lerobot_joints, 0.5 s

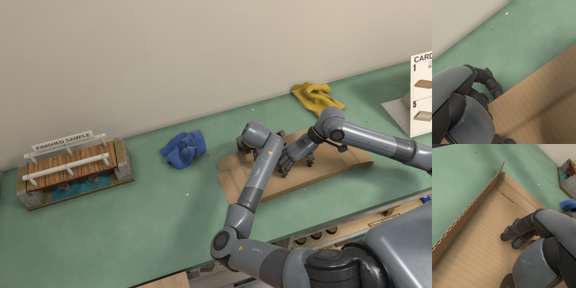R joints 36 33 -40 105 69 -72 -31, 517 -2 16, 2 2 -100, 8 100 2, 89, tips 17 -6 124, 28 99 125, 6 99 124, -17 99 121. L joints 41 35 -44 94 35 -79 49, 629 113 18, -17 -4 -98, -98 3 17, 29, tips 17 -15 108, 27 -78 109, 6 -44 75, -13 -40 66. Torso joints 655. Camera -50 464 1027, 60 -19 -77, -38 -92 -7
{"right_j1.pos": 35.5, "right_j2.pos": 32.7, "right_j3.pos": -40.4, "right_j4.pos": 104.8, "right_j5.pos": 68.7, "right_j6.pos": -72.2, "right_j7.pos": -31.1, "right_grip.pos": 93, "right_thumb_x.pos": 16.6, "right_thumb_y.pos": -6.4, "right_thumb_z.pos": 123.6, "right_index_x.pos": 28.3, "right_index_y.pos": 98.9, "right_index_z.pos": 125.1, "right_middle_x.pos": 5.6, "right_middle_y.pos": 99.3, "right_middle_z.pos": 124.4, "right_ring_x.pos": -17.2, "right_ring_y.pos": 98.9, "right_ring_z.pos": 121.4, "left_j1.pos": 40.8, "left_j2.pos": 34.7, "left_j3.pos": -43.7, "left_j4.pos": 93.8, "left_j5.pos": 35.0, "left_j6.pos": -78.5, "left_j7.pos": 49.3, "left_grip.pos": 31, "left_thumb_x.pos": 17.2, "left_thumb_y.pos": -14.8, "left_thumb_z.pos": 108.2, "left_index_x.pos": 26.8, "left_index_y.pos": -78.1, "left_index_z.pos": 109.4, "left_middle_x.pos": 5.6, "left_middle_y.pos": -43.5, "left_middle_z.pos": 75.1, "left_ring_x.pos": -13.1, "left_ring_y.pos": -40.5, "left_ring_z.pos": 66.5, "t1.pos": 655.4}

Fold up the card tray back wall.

{"right_j1.pos": 35.1, "right_j2.pos": 32.1, "right_j3.pos": -41.0, "right_j4.pos": 102.1, "right_j5.pos": 69.2, "right_j6.pos": -71.3, "right_j7.pos": -33.3, "right_grip.pos": 77, "right_thumb_x.pos": 13.6, "right_thumb_y.pos": 5.1, "right_thumb_z.pos": 124.9, "right_index_x.pos": 28.4, "right_index_y.pos": 98.8, "right_index_z.pos": 125.2, "right_middle_x.pos": 5.6, "right_middle_y.pos": 94.9, "right_middle_z.pos": 126.4, "right_ring_x.pos": -17.0, "right_ring_y.pos": 98.5, "right_ring_z.pos": 121.0, "left_j1.pos": 40.3, "left_j2.pos": 36.8, "left_j3.pos": -43.6, "left_j4.pos": 98.2, "left_j5.pos": 36.1, "left_j6.pos": -80.7, "left_j7.pos": 51.0, "left_grip.pos": 30, "left_thumb_x.pos": 17.0, "left_thumb_y.pos": -14.1, "left_thumb_z.pos": 108.9, "left_index_x.pos": 27.0, "left_index_y.pos": -76.3, "left_index_z.pos": 108.1, "left_middle_x.pos": 5.6, "left_middle_y.pos": -43.6, "left_middle_z.pos": 75.7, "left_ring_x.pos": -13.3, "left_ring_y.pos": -40.5, "left_ring_z.pos": 65.9, "t1.pos": 653.2}
